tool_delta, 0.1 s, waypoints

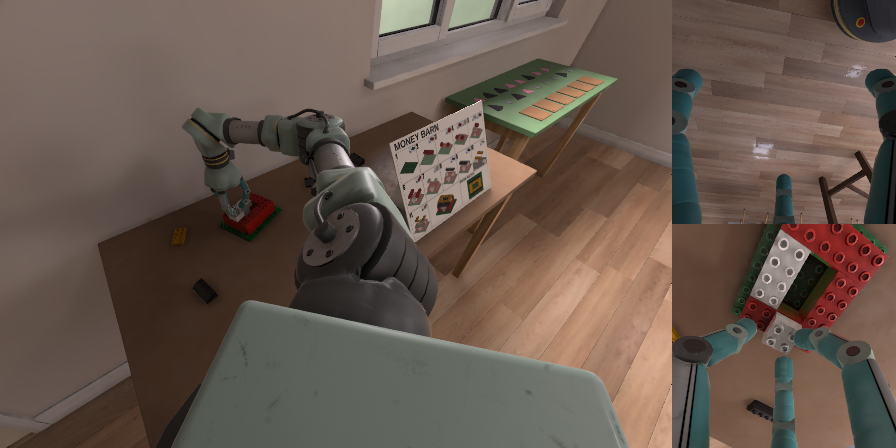R -293 550 577, 0 100 0, 88 0 -48, 33, tips 0 -36 150, 16 9 148, -16 9 148. L -155 317 -667, 0 100 0, 21 0 98, 142, tips 0 82 147, 71 -41 147, -71 -41 147. Base. Head -78 47. Camera 1403, 0 73 68, 100 0 0

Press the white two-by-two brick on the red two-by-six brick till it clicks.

R500501500500500500472t500520498i489493498m511494498 L500500500 B501500500 E501500
